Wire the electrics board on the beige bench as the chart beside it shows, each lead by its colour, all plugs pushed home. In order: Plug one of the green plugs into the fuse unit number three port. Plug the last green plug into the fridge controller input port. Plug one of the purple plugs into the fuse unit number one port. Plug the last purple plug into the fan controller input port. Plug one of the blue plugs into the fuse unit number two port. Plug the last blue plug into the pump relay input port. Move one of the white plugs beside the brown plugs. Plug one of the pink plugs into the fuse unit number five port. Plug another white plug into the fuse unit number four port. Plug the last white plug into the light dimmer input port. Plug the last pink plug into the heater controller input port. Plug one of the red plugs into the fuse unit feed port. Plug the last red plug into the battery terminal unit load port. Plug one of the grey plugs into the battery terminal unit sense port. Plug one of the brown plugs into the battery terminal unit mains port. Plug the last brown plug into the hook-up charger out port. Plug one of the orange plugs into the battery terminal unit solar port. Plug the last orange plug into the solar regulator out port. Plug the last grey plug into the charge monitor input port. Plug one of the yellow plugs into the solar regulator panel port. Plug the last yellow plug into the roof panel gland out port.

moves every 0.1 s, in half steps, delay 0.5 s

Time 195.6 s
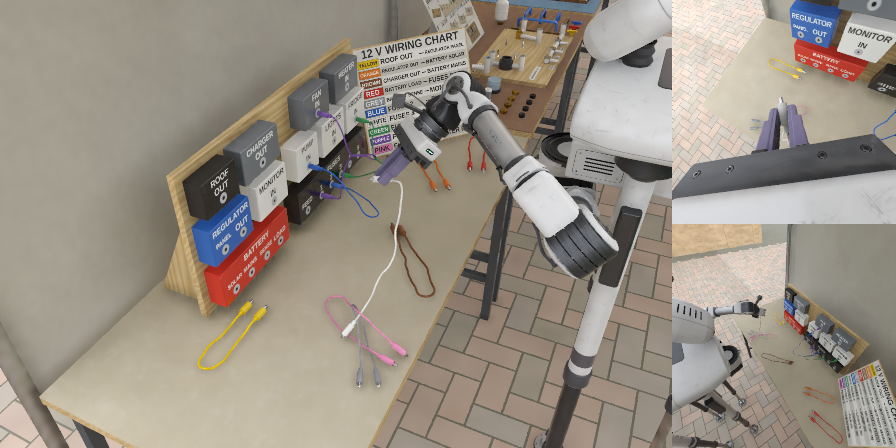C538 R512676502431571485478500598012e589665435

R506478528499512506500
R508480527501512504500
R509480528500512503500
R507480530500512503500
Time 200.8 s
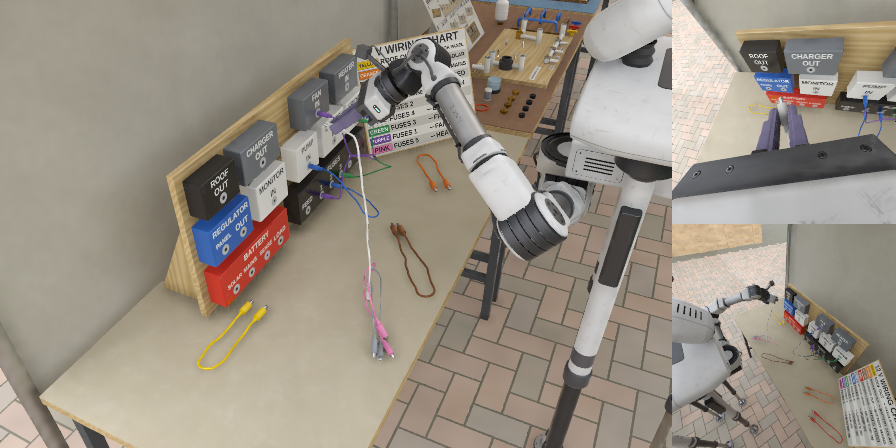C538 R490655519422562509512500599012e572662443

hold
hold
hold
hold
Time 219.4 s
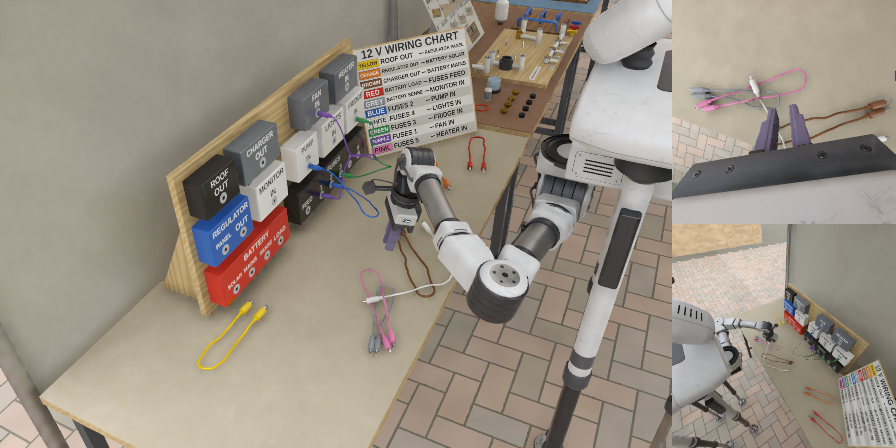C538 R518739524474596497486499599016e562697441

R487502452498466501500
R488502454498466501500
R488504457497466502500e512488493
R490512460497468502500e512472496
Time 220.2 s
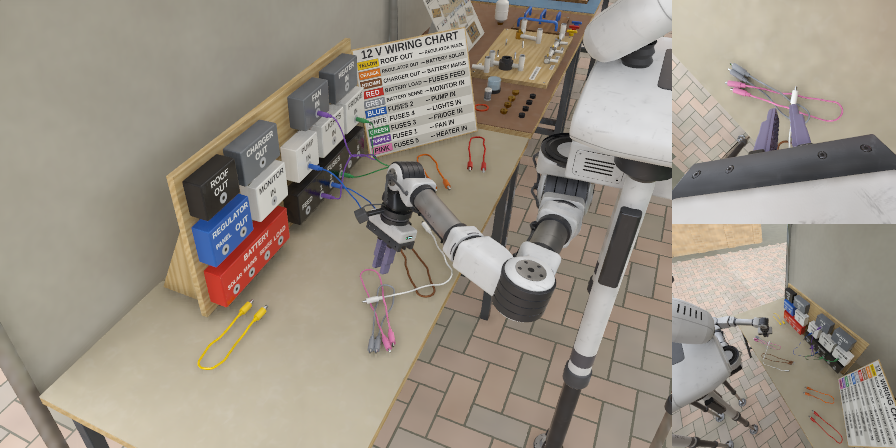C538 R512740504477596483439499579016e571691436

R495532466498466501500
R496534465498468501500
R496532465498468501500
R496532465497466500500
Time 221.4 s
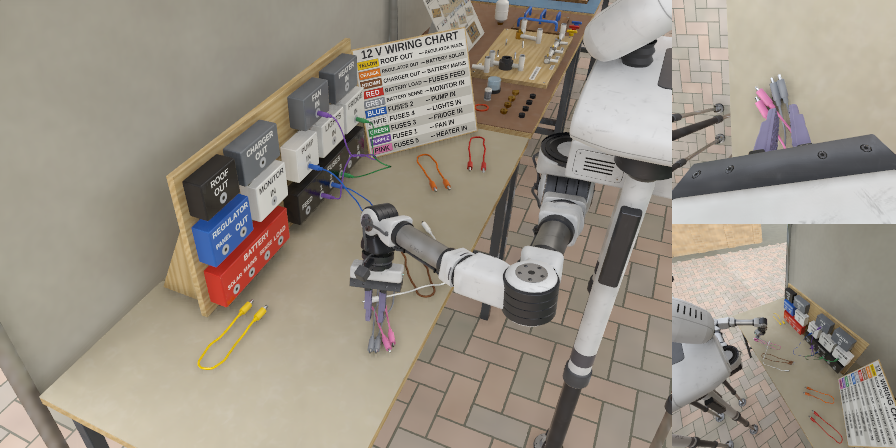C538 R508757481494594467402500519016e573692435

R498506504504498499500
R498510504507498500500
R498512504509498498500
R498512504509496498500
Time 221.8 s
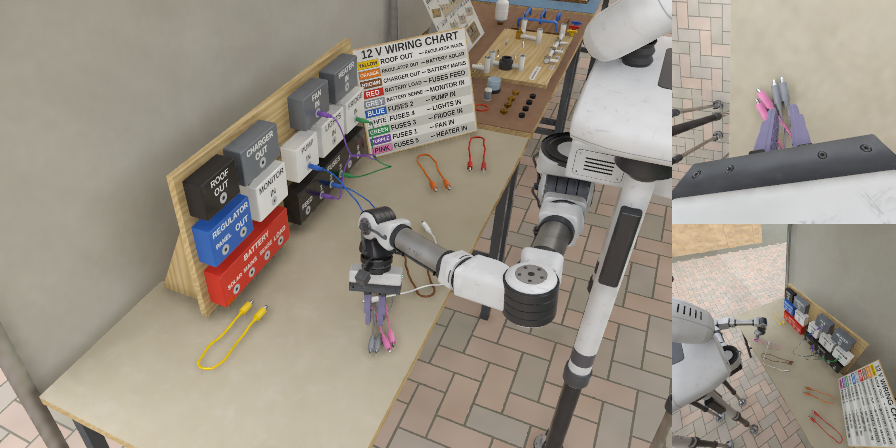C538 R508757480495594467401500516016e573693435

R496510505510496500500
R498510507510498500500
R499510506509498498500
R498512504509496498500
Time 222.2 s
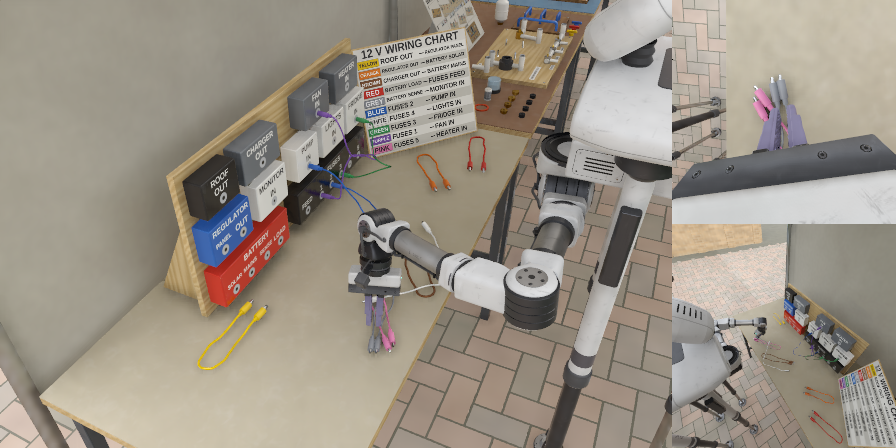C538 R508759481495596471401500515010e574694434

R498512504509496498500
R500510503507498500500
R500510500
R500512500
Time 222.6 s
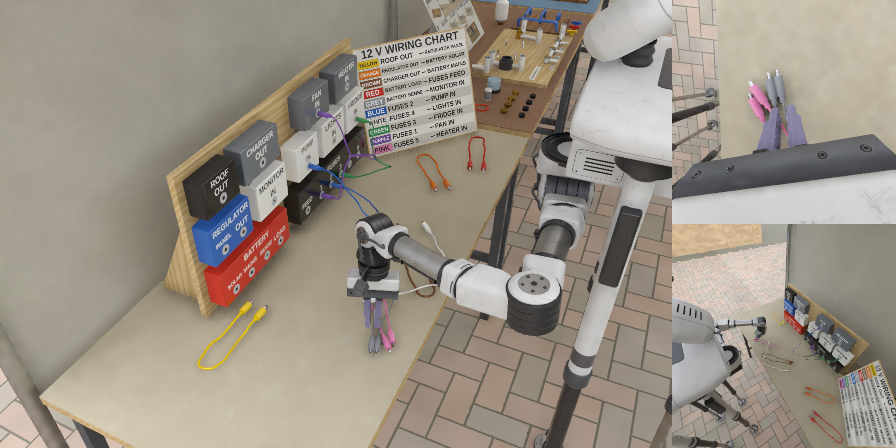C538 R507761482497598478401500512010e575698434

R500512500
R500510500
R500508500e500510500
hold
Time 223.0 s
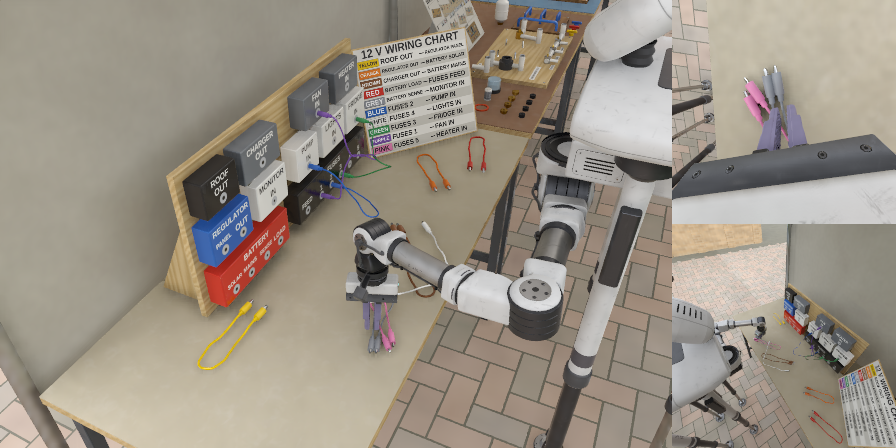C538 R507764483498599483401500510010e576700433

R498504501
hold
R500504500
hold
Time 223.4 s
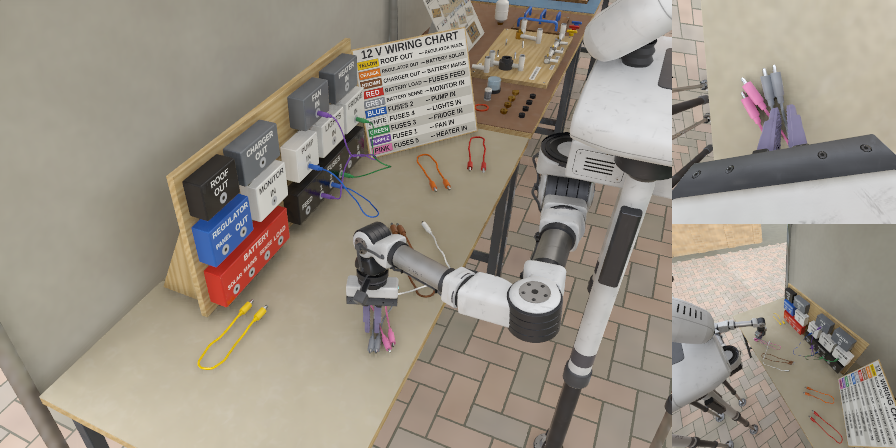C538 R507766483498599483401500510010e576701433

R502502499
R502502499
R500504500
R499504498
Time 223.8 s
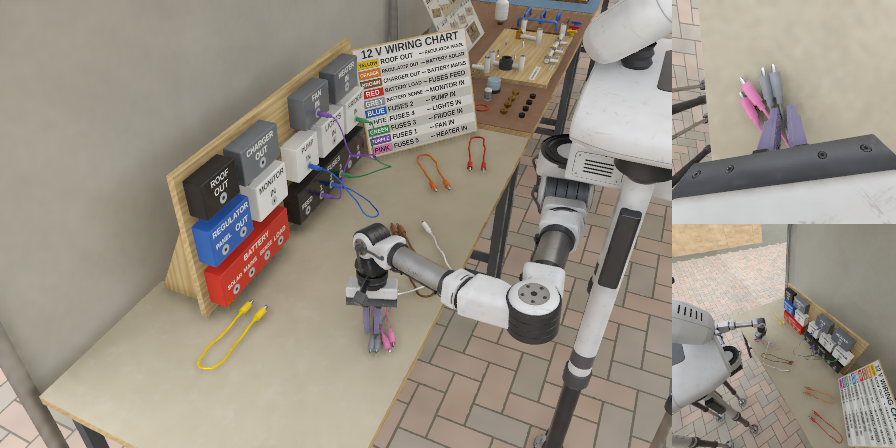C538 R507767483498598483401500510010e576702434

hold
R500502500
R501504502
hold
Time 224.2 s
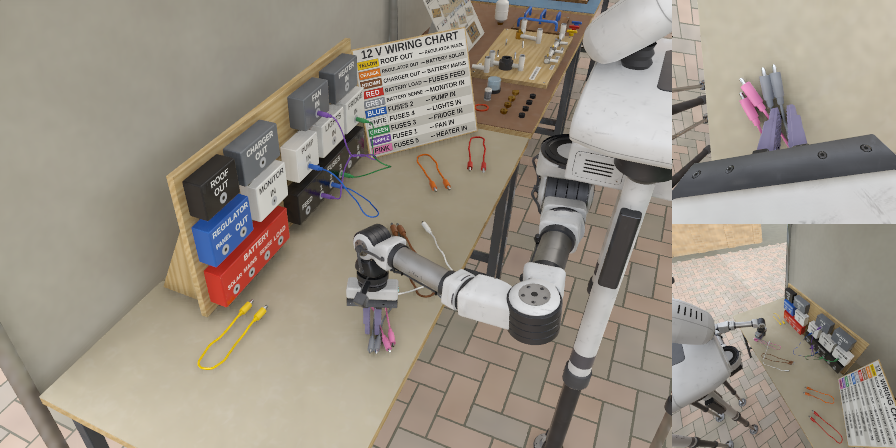C538 R507767483498598483401500510010e576703433

R498504501
R498504501
R500500500
hold
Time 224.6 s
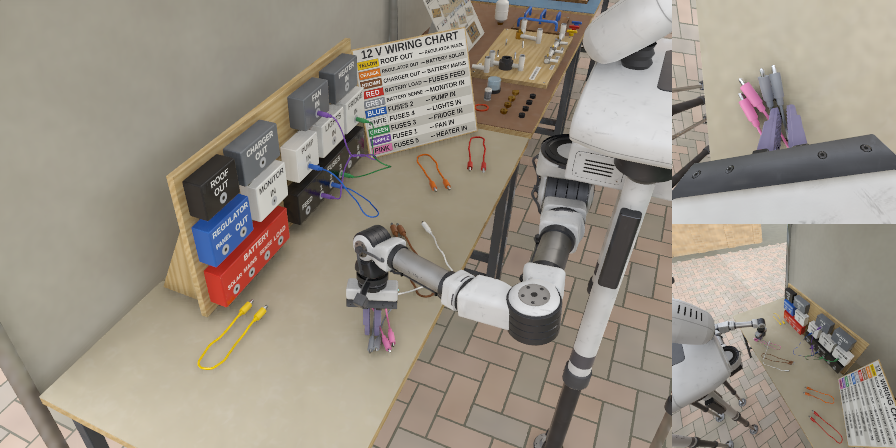C538 R507768483498598483401500510010e576703433

hold
hold
hold
hold
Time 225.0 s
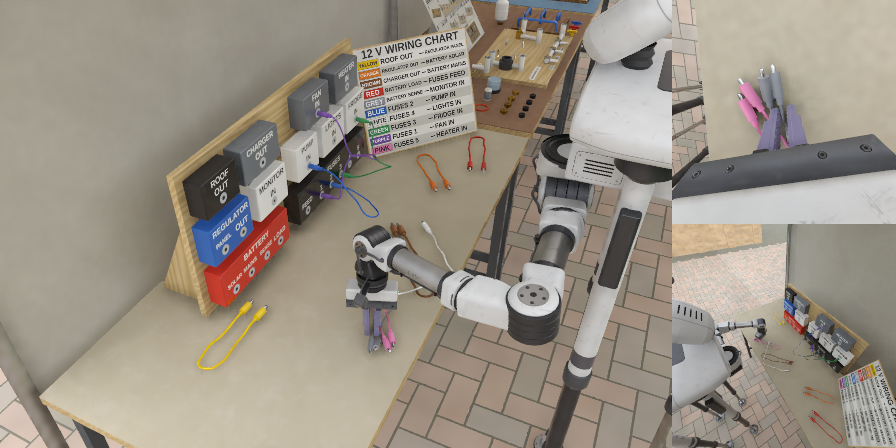C538 R507768483498598483401500510010e576703434

hold
hold
hold
hold
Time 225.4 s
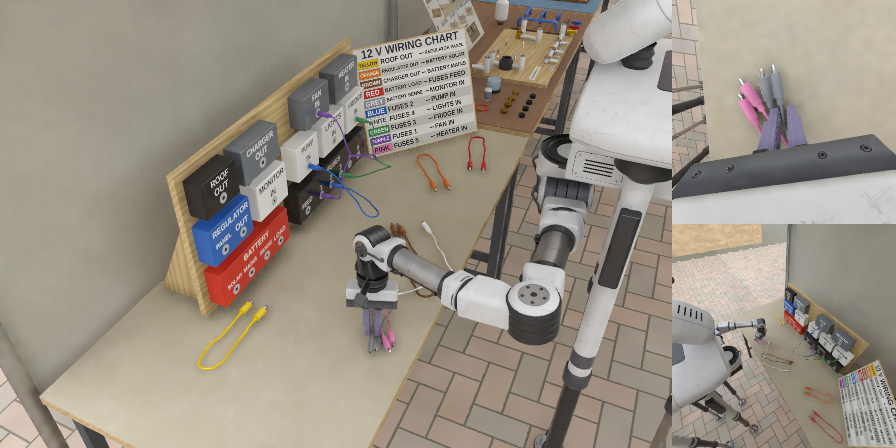C538 R507768483498598483401500510010e576703434

hold
hold
hold
hold
hold
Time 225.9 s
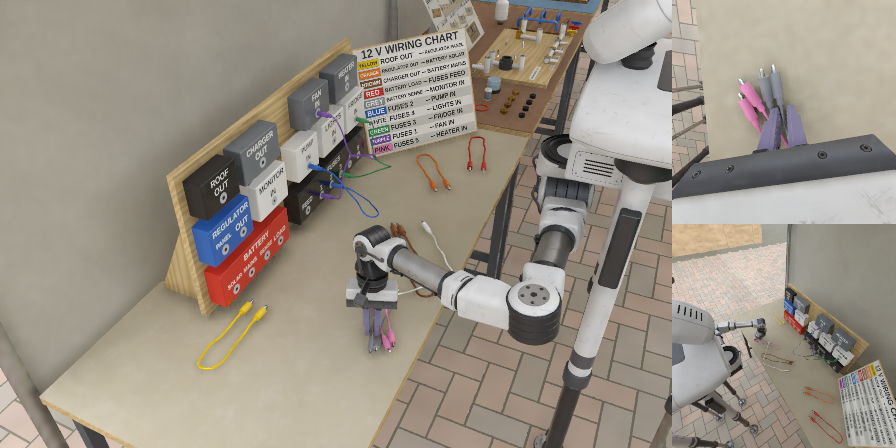C538 R507768483498598483401500510010e576703434

hold
hold
hold
hold
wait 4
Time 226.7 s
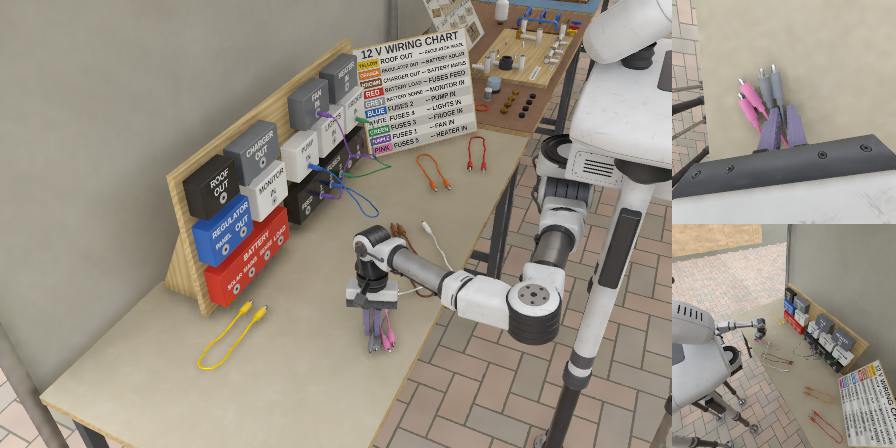C538 R507768483498598483401500510010e576703434

hold
hold
hold
hold
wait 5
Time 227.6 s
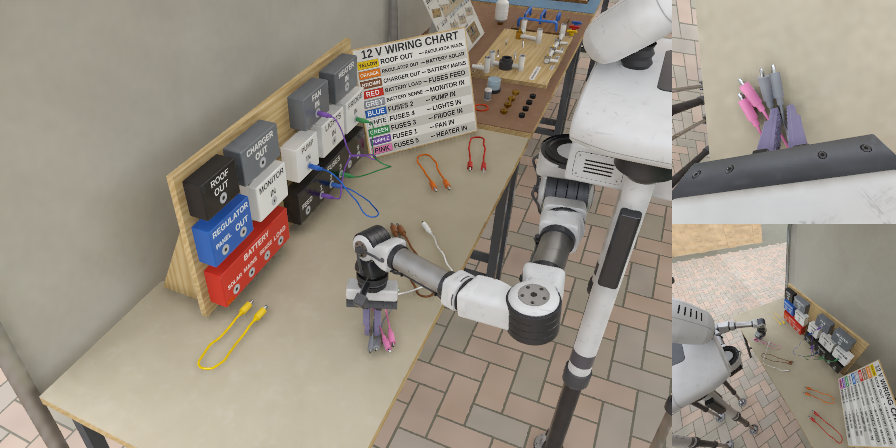C538 R507768483498598483401500510010e576703434

hold
hold
hold
hold
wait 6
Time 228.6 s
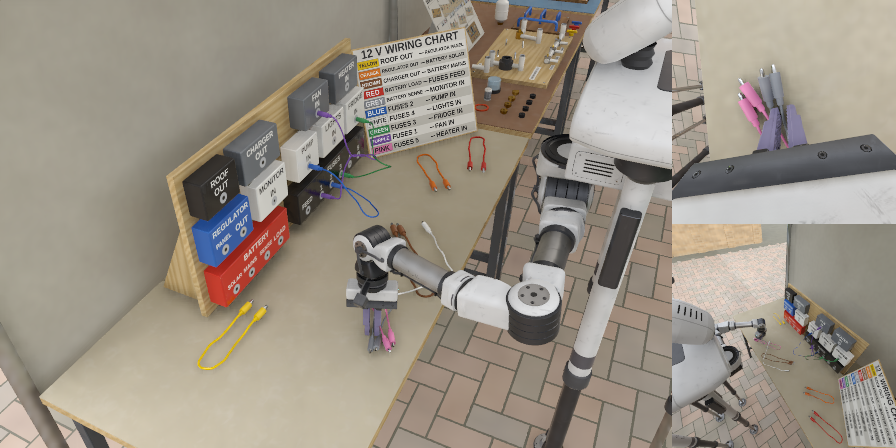C538 R507768483498598483401500510010e576703434

hold
hold
hold
R500500500500500500490
hold
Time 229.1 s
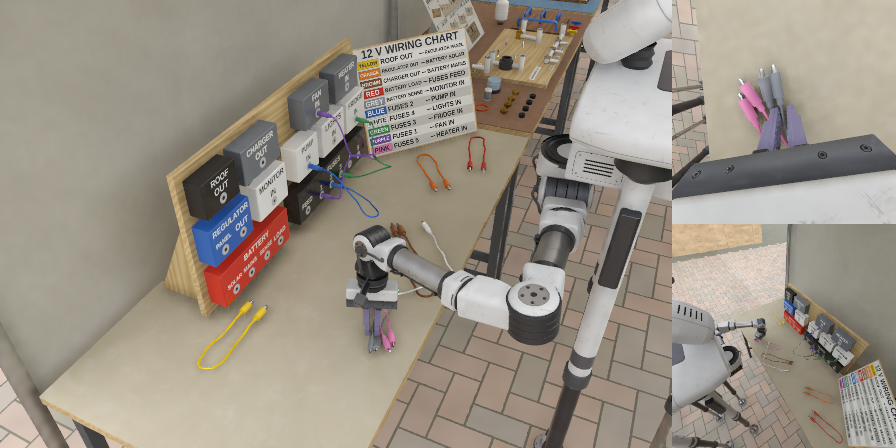C538 R507768483498598483401500510010e576703434

hold
hold
hold
hold
hold
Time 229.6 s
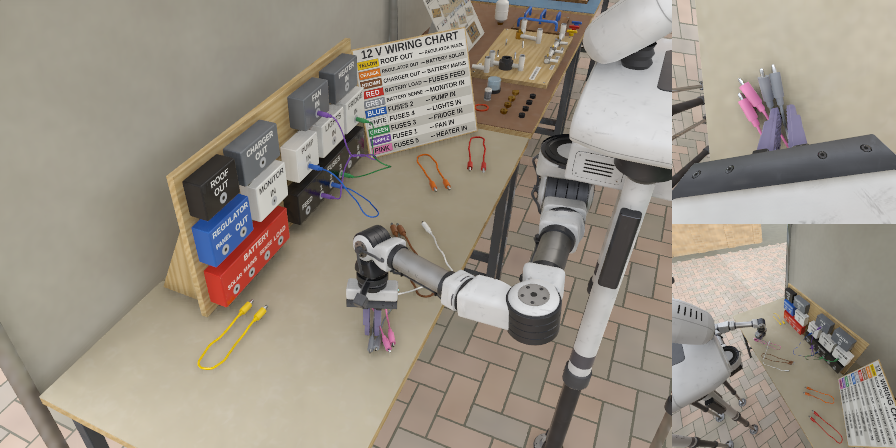C538 R507768483498598483401500510010e576703434

hold
R495494504500504500500
R490488507500510500500
R483482510500518500500
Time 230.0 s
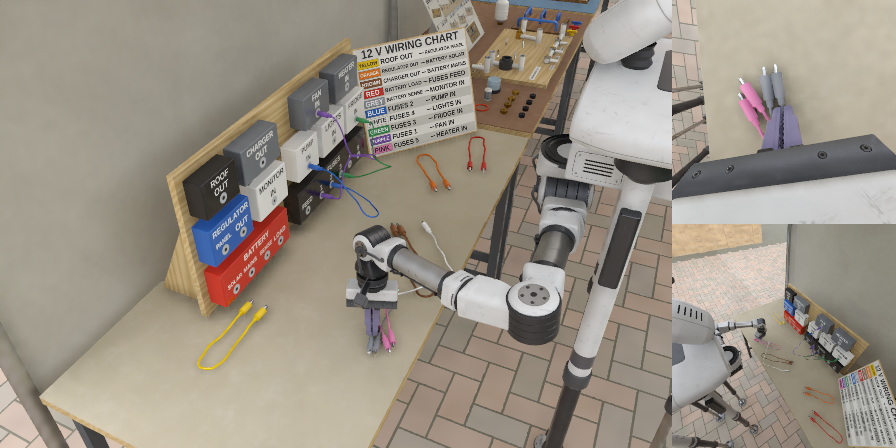C538 R507768483498598483401500510003e576703434

R477482512500524500500
R475488514500526500500
R475494514500528500500
R474496515500530500500
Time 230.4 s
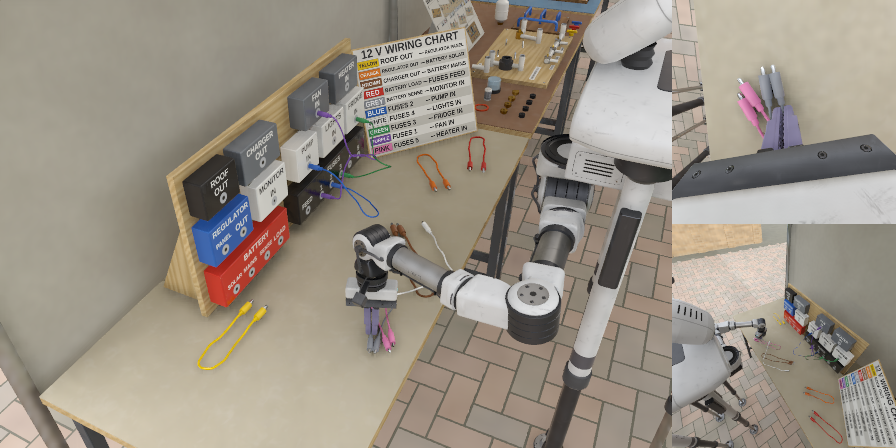C538 R506767483498598483401500512003e575703434

R474496515500530500500
R475496514500528500500
R474496512501528502500
R474496512501528502500
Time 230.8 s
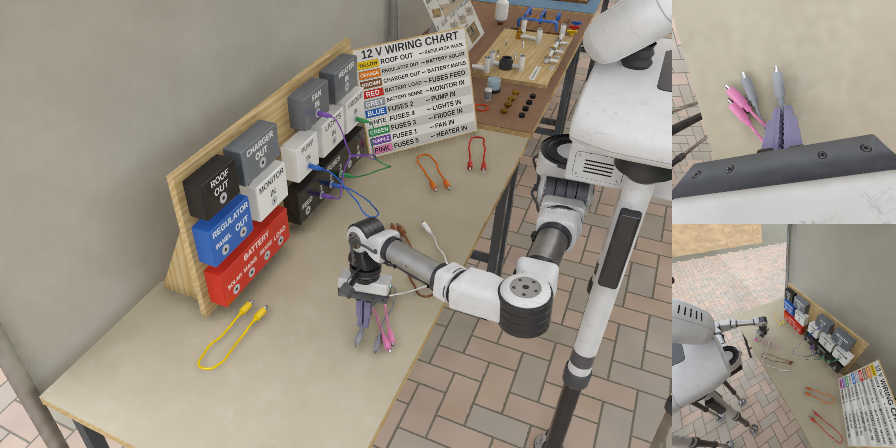C538 R501764486494598484405500532003e571700436

R475496514500528500500
R476496518500530500500
R478496521500530500500
R482496526500528500500e483504510
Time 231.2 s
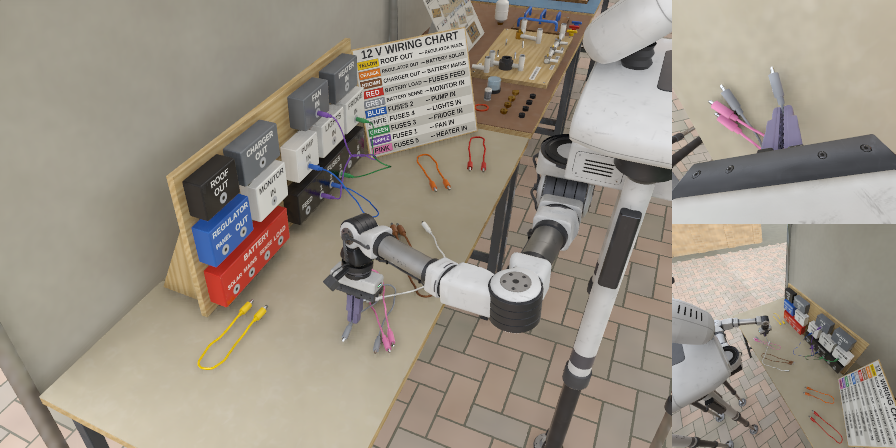C538 R496763489492598485413500550003e568699437

R483496530500528500500
R484498529500528500500
R483496528498528501500
R483498528500530500500
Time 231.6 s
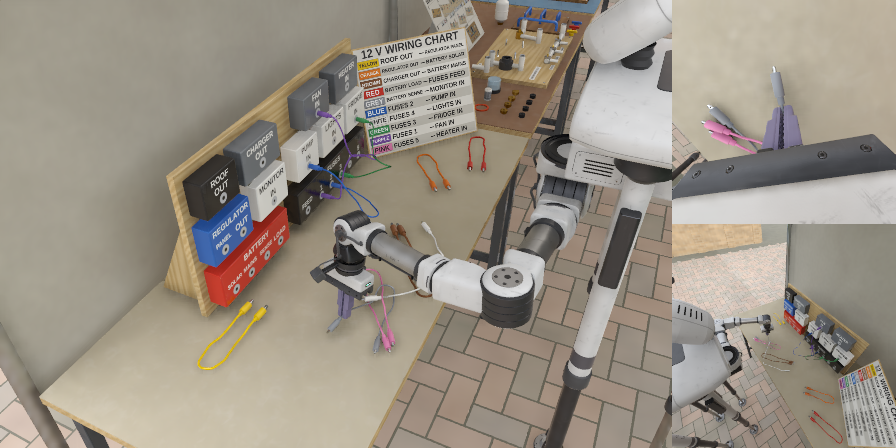C538 R491762493488599488426500568003e565698439

R483496530501530502500
R483496530501528502500
R484494529500528500500
R486494531500528500500
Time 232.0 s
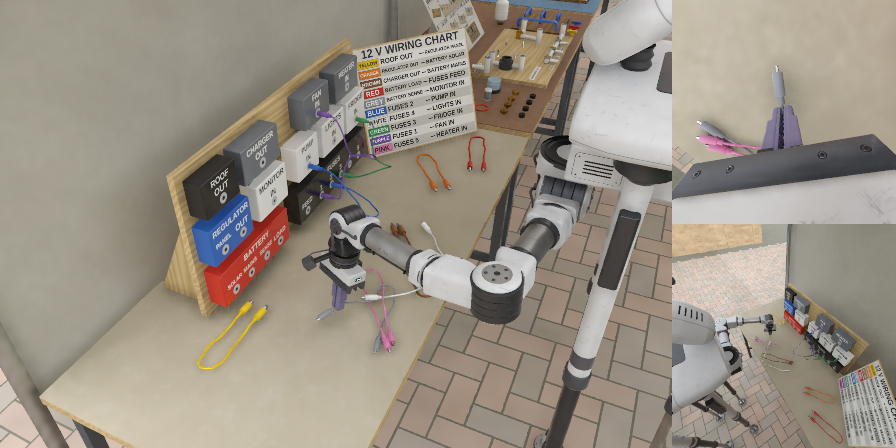C538 R487762499486599490442500582003e561698442

R490492533500528500500
R495492534500530500500
R496490535500530500500
R498490534500528500500
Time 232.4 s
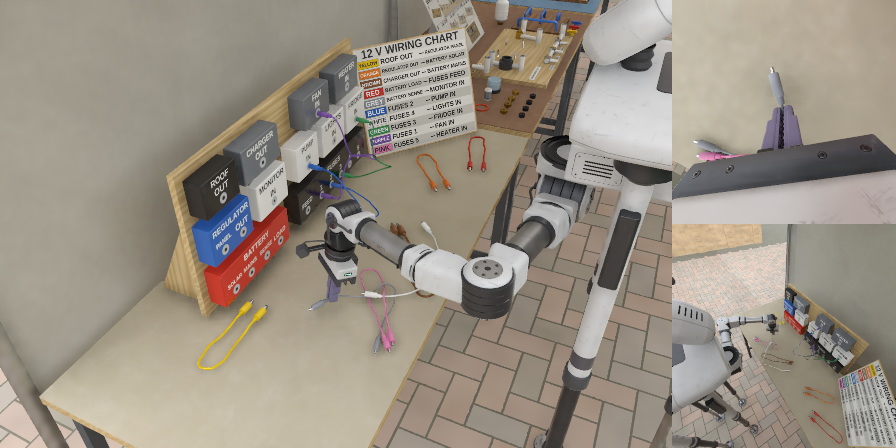C538 R484761505484598493462500592003e557698444

R498490534500528500500
R499492528500522500500
R499494518500516500500
R499496508
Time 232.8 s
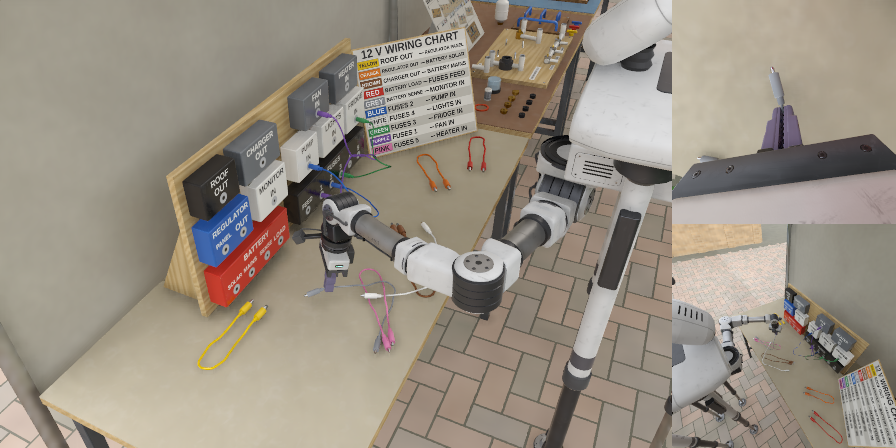C538 R482759512483598497483500599003e553697447

R500498503
hold
hold
R502498506500508500500
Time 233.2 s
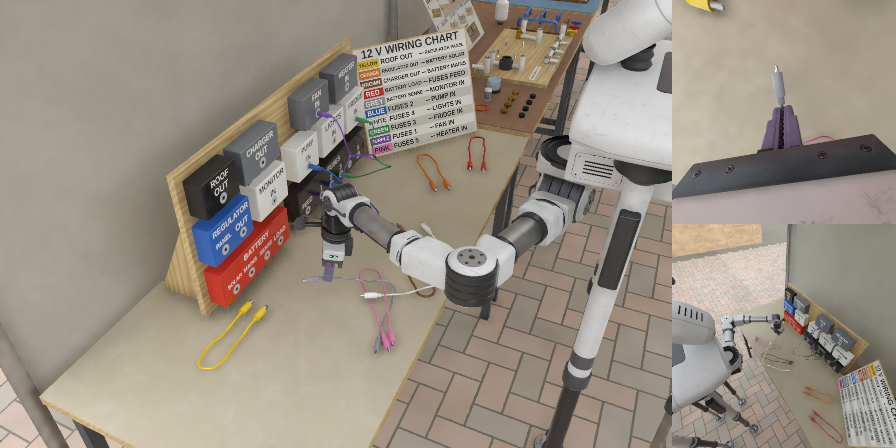C538 R481757519483598500501500600003e551696450

R505494516500514500500
R506488525500520500500
R507482530500526500500
R508480531500528500500
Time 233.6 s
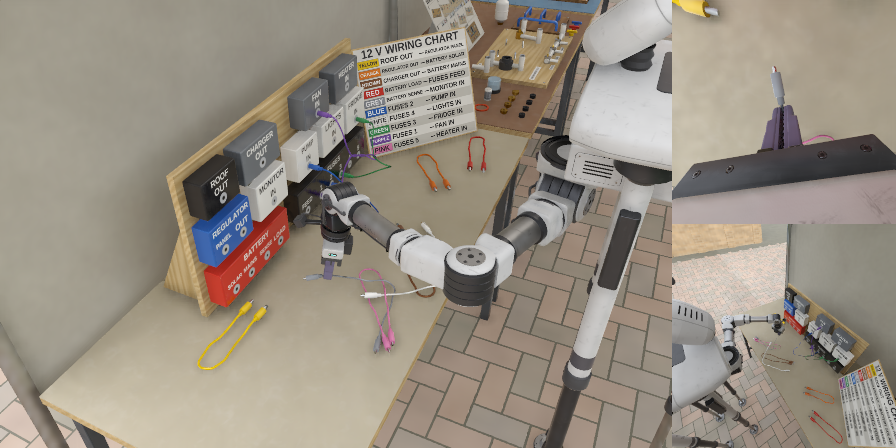C538 R481757519483598500503500600003e550696450

R508480531500528500500e490500510
R507482532500530500500
R508484531500530500500
R511486532500528500500
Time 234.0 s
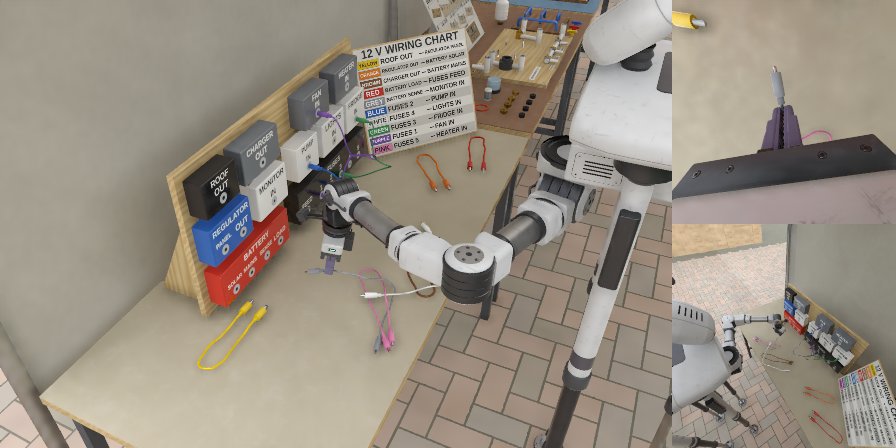C538 R482755523483598502515500599003e549695451

R517490532500528500500
R522494533500526500500
R525496534502526499500
R526498531502526499500
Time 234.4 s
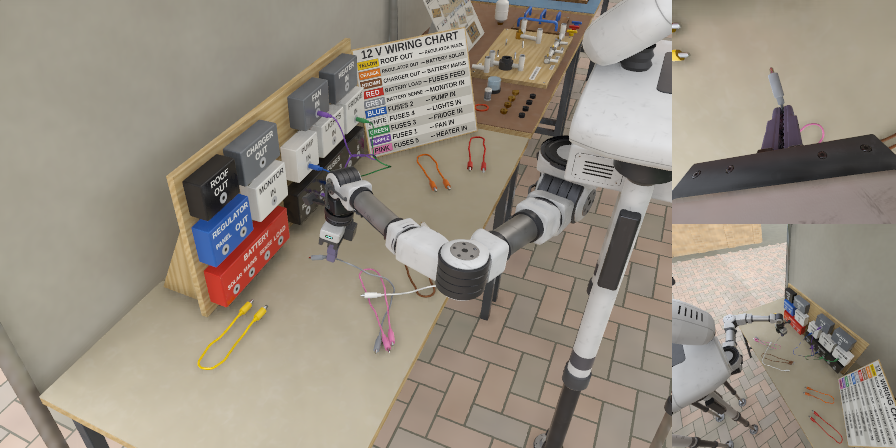C538 R484751530484598506536500593003e547694453

R526498531500526500500
R527498532500526500500
R527498532500526500500
R526498531500524500500
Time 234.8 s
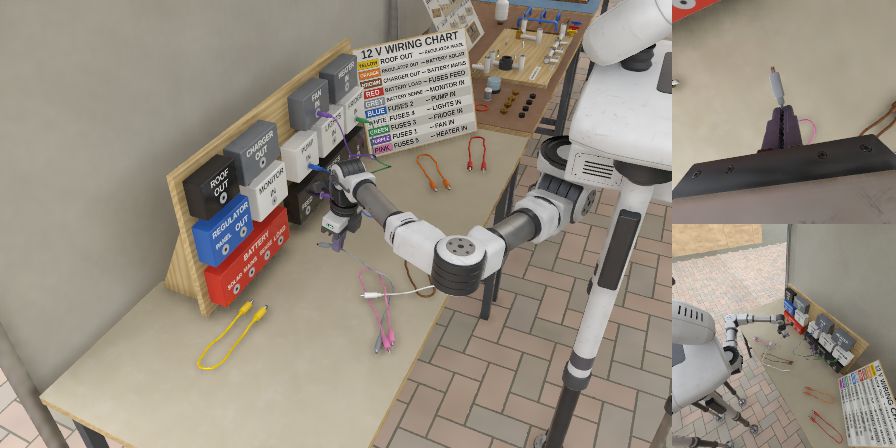C538 R488749537485598509555500584003e546693455

R526500531500524500500
R529506528500522500500
R532512526500520500500
R532516523500518500500
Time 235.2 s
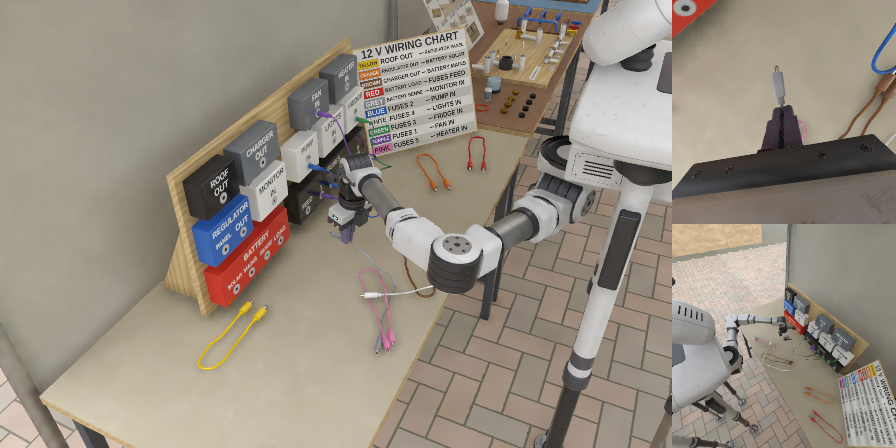C538 R494749544488598512570500571003e544694457

R533516520502518499500
R533516520502518499500
R534514519500516500500
R533514520500516500500
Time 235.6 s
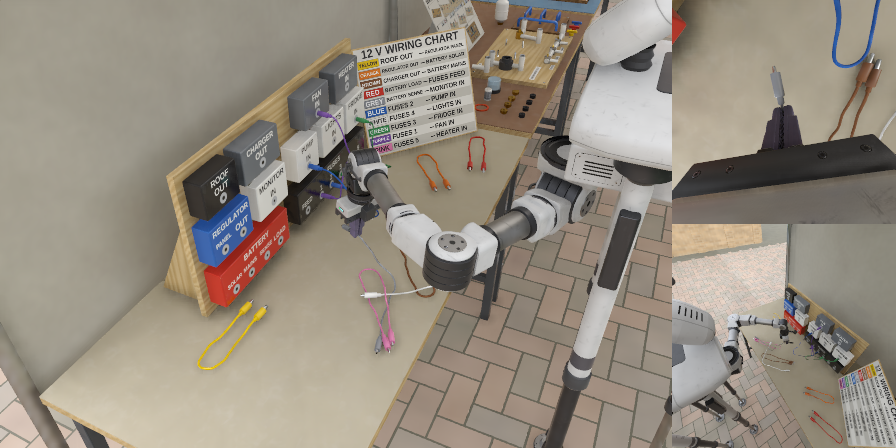C538 R500749550490598514581500558003e542694459

R533516520500516500500
R526522521500510500500
R516528518500502500500
R505534514500492500500
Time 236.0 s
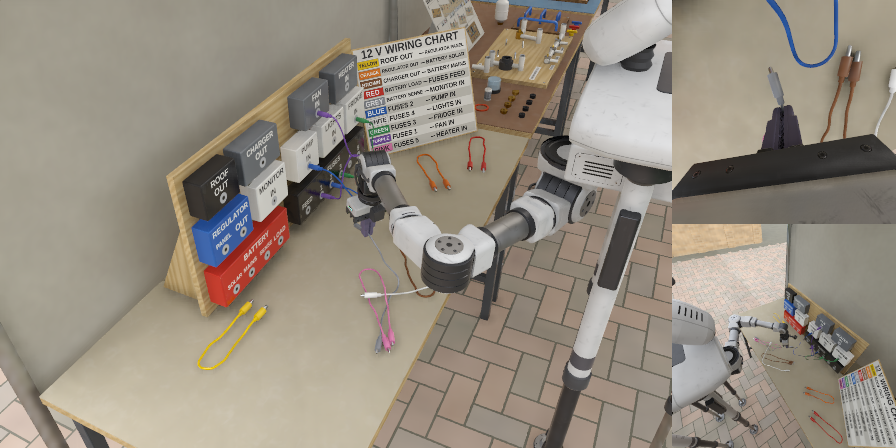C538 R507753555492598516588500547003e541696460

R500538510500486500500e494524509
R495536506500480500500
R492534503500478500500
R492526499500480500500
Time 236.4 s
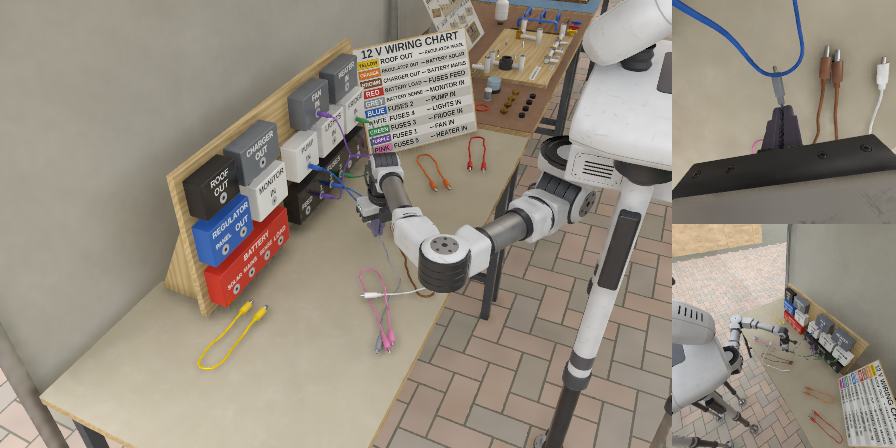C538 R513757559493598516592500539003e540698462

R493514498500484500500
R496506498
hold
hold
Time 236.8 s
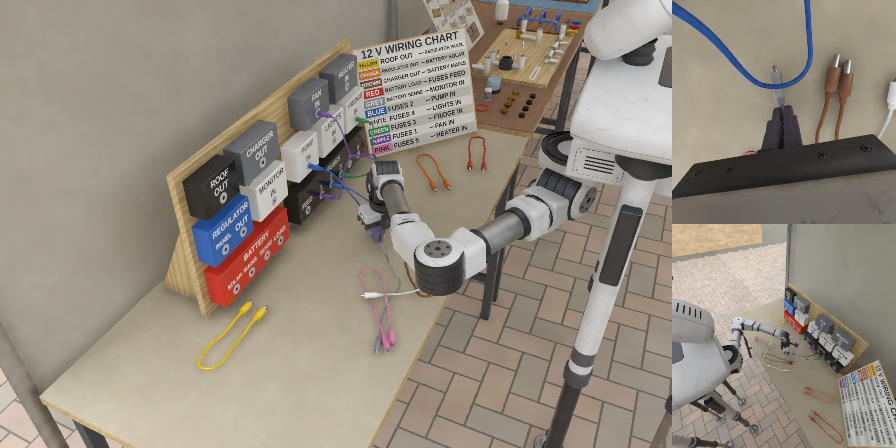C538 R513765561491598515587500549003e539702464

R500500500
hold
hold
R500500500500500500515
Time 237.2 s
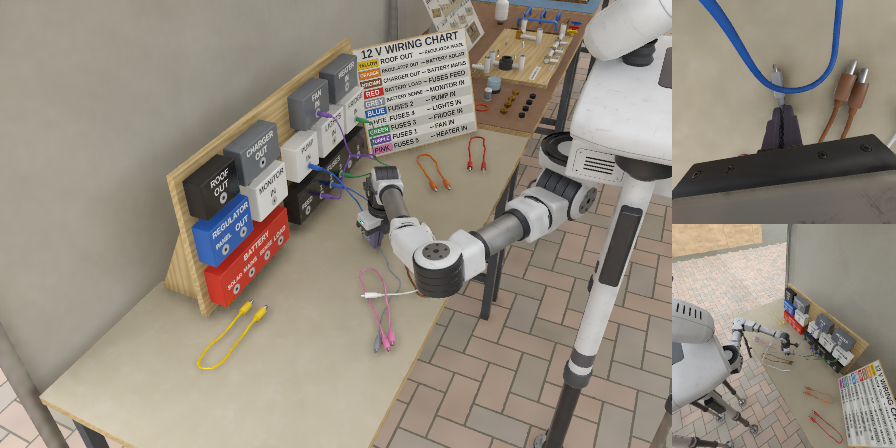C538 R512768561490598514582500557003e538704465

R500500500500500500507
hold
hold
hold
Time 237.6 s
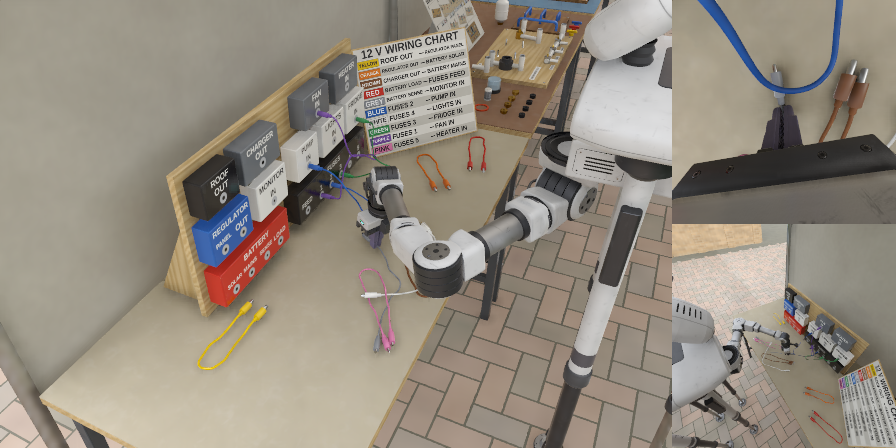C538 R512768561490598514582500557003e538704465

hold
R502492499
R502474496
R503462488500494500500
R505460476500482500500
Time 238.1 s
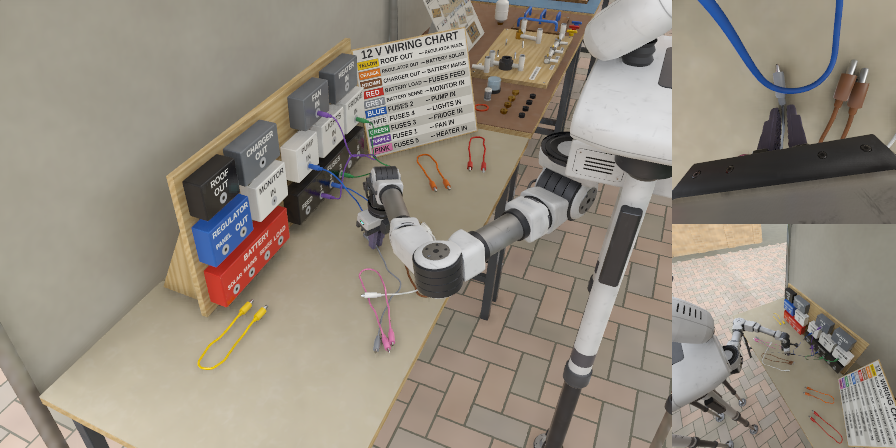C538 R512768561490598514582500557010e538704465

R502466469500474500500
R498478464500468500500
R497488462500466500500
R497490462501466502500
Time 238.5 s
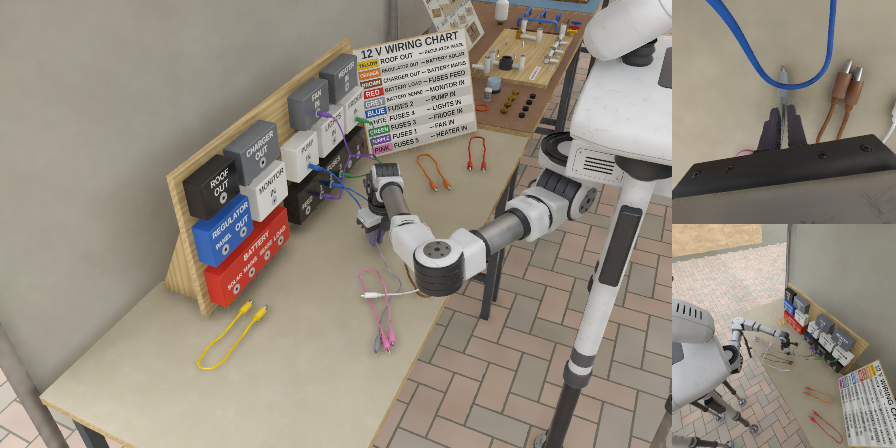C538 R512764560490598514582500557010e539702464

R495490464501466502500
R495492464500466500500e518500481
R498492467500466500500
R498492467500466500500
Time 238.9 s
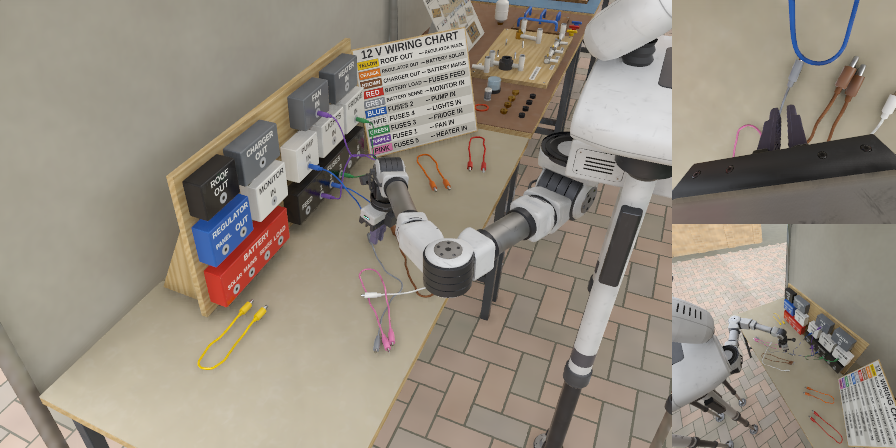C538 R512758553487598512569500573010e542698459

R496492465500466500500
R498492464500466500500
R498490464500466500500
R498490464498466501500
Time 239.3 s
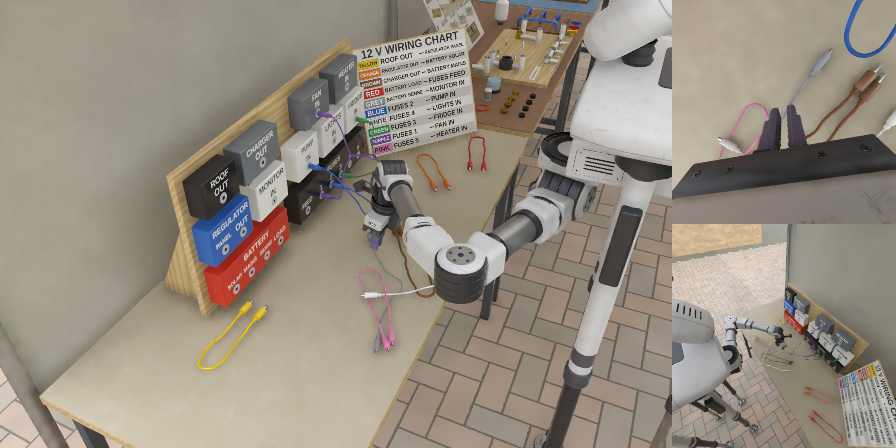C538 R512756545484598509548500588010e547697454

R498490464500466503500
R496490465501466502500e518502484
R495492464500466500500
R495494464500464500500
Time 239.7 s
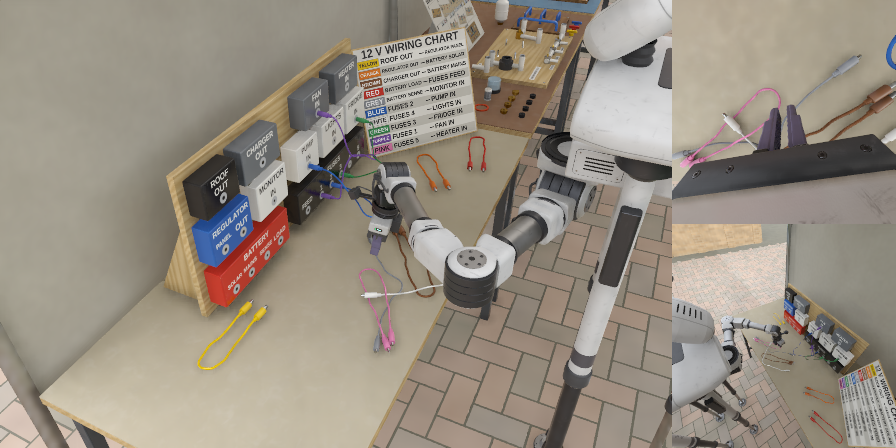C538 R511754538482598505524500597010e551696450

R495494464498466501500
R497492462498466501500
R498492464500466500500
R500494463500466500500
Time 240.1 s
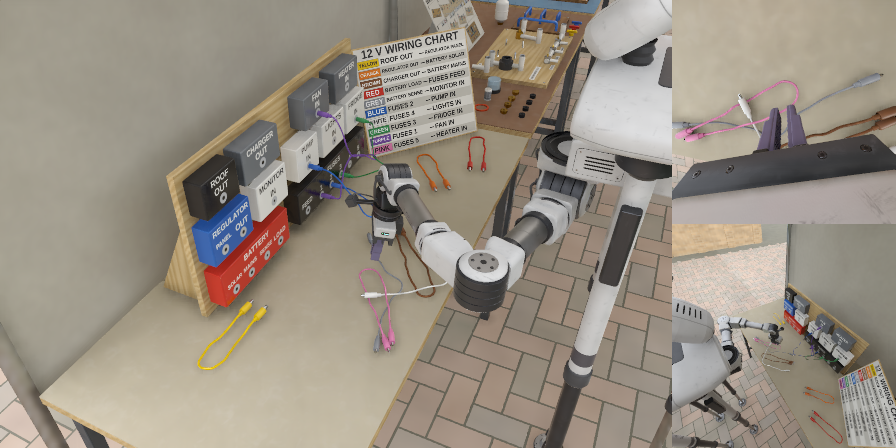C538 R510752530480598500498500600010e555695446

R502498466498466501500
R504504469498466501500
R506510471498466501500
R506512471498466501500
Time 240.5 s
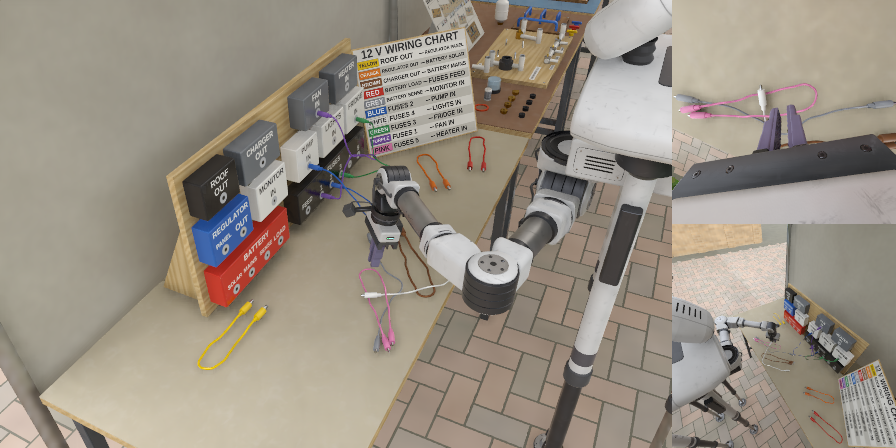C538 R509750522480598494472500596010e558694444

R508512471498466501500e513512490
R508510471500466503500
R508510471500466500500
R507512470500466500500
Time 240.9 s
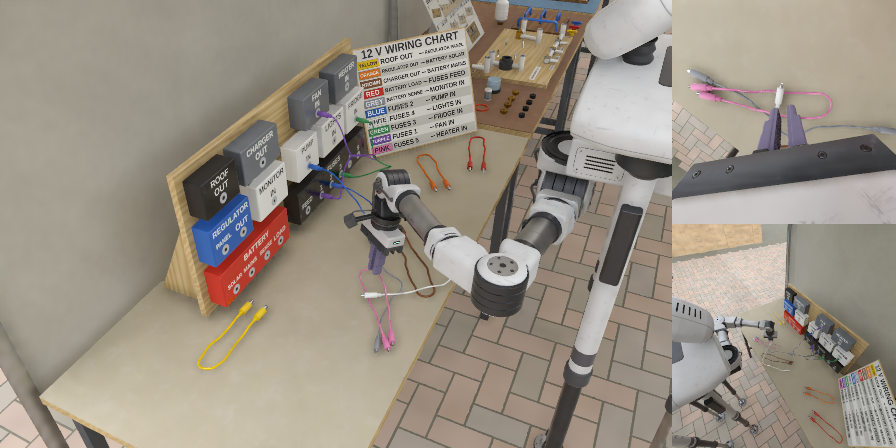C538 R510750515482598489449500586010e561693441

R506512471498466501500
R506510471498466501500
R507508472498466501500
R508510471498464501500
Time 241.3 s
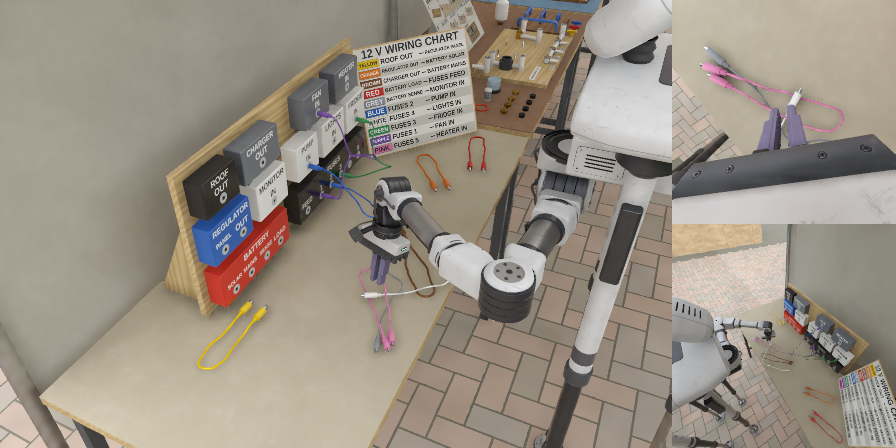C538 R511753509484597484428500570010e564695439

R509510468497464500500
R509510468497466500500
R508510471498466501500
R510510473500466500500
